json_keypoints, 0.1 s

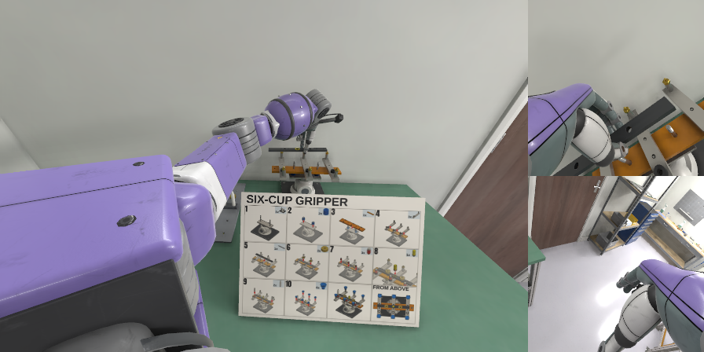R 381 -438 475, 0 0 -100, 98 -18 0, 96, tips 15 -12 123, 21 106 124, 4 106 125, -13 107 122. L 586 611 230, -2 7 -100, -50 -87 -5, 16, tips 16 -30 124, 24 -61 125, 7 -61 126, -10 -42 56. Base. Head 63 32. Camera 127 80 516, 39 76 -52, 89 -45 0
{"right": {"points": [380.8, -437.5, 595.4, 323.5, -427.6, 475.4, 437.7, -448.1, 475.4], "thumb": [15.0, -12.0, 123.1], "index": [21.1, 105.7, 124.2], "middle": [4.0, 106.2, 125.3], "ring": [-12.5, 106.7, 121.6]}, "left": {"points": [588.2, 602.8, 349.7, 577.3, 595.3, 229.1, 595.0, 626.3, 230.8], "thumb": [15.6, -30.4, 123.7], "index": [23.8, -60.9, 125.3], "middle": [6.5, -61.3, 125.5], "ring": [-9.9, -42.4, 55.9]}, "base": [0.0, 0.0, 0.000], "head": [1.101, 0.550]}

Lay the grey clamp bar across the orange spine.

{"right": {"points": [380.4, -437.8, 595.4, 323.2, -427.7, 475.5, 437.4, -448.2, 475.4], "thumb": [14.9, -11.9, 123.1]}, "left": {"points": [622.8, 584.2, 338.6, 615.7, 584.1, 218.4, 626.1, 602.4, 219.6], "thumb": [19.3, -62.5, 109.2], "index": [20.8, -43.7, 118.6], "middle": [5.3, -44.1, 117.2], "ring": [-9.9, -41.5, 56.4]}, "base": [0.1, -0.1, 0.000], "head": [1.099, 0.550]}
